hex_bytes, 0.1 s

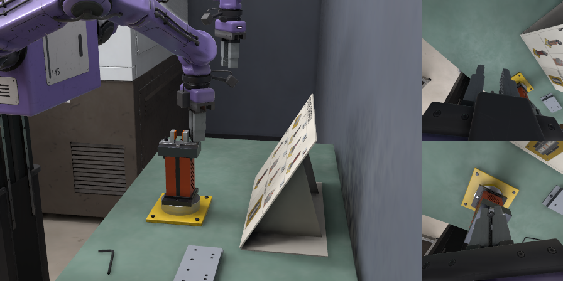R -34 389 1226, 0 100 0, 45 0 -89, 8. L 55 262 1531, 0 100 0, 50 0 -87, 28. Base. Camera 593, 0 31 95, 100 0 0

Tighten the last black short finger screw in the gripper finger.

7FE81A800805801A6CFFF800800800800800800B37800800800
